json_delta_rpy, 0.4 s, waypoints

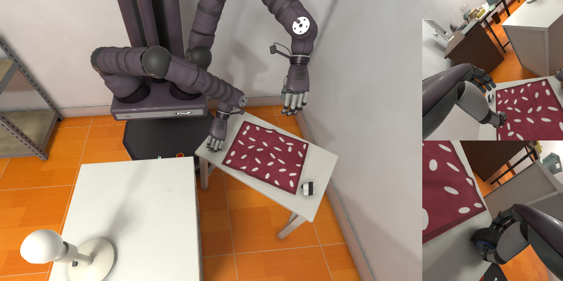R 299 256 484, -4 -25 -97, 99 -15 0, 46, tips 15 13 140, 21 72 141, 4 74 141, -13 75 136, -27 78 120. L 337 502 776, 0 -1 -100, -98 18 -1, 62, tips 15 -3 140, 21 -80 141, 4 -81 141, -12 -81 136, -27 -84 121. Camera 909 170 1381, -57 6 -82, 9 100 1

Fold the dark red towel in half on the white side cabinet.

{"right": {"position": {"x": -1.9, "y": 21.8, "z": 73.4}, "rotation": {"roll": 2.6, "pitch": -1.1, "yaw": -4.5}, "grip": 0.44, "thumb": {"thumb_x": -0.5, "thumb_y": -3.6, "thumb_z": 0.3}, "index": {"index_x": 0.0, "index_y": 2.3, "index_z": 0.3}, "middle": {"middle_x": 0.0, "middle_y": 0.2, "middle_z": 0.3}, "ring": {"ring_x": 0.0, "ring_y": -0.2, "ring_z": 0.0}, "little": {"little_x": 0.0, "little_y": -0.2, "little_z": 0.0}}, "left": {"position": {"x": 43.2, "y": 57.6, "z": -122.9}, "rotation": {"roll": 0.3, "pitch": -0.4, "yaw": -10.9}, "grip": 0.47, "thumb": {"thumb_x": 0.0, "thumb_y": -5.2, "thumb_z": 0.0}, "index": {"index_x": 0.0, "index_y": 5.5, "index_z": -0.1}, "middle": {"middle_x": 0.0, "middle_y": 5.8, "middle_z": -0.1}, "ring": {"ring_x": 0.0, "ring_y": 5.5, "ring_z": 0.0}, "little": {"little_x": 0.0, "little_y": 5.5, "little_z": -0.1}}}
